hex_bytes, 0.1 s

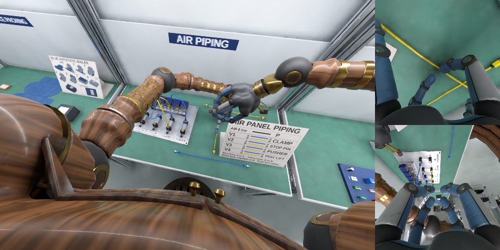R 140 470 345, -57 82 11, -74 -44 -51, 27, tips 0 -23 179, 24 0 178, 0 23 179, -23 0 179. L 249 844 561, 0 100 0, -95 0 30, 20, tips 0 20 163, 146 0 158, 0 -20 163, -146 0 157. Base. Camera 872, 0 86 50, 100 0 0

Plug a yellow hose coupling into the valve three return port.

800800800800800800DC4800800800800800800800800800800800800800803861800800800E57800800800800800800800800800800800800800800800
